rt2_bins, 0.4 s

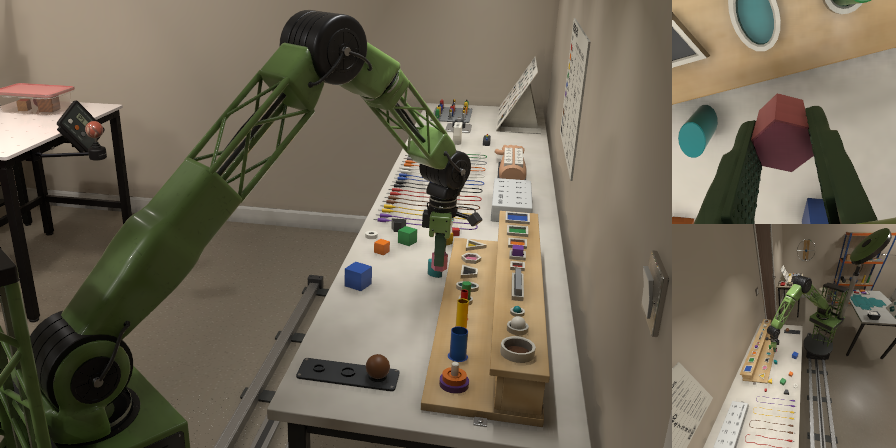R 929 6 83, 0 0 -100, -79 -61 0, 31. Base. Camera -234 -1043 826, 58 72 -38, 78 -63 0

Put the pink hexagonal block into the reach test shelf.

0 128 128 128 128 128 128 202 197 181 128
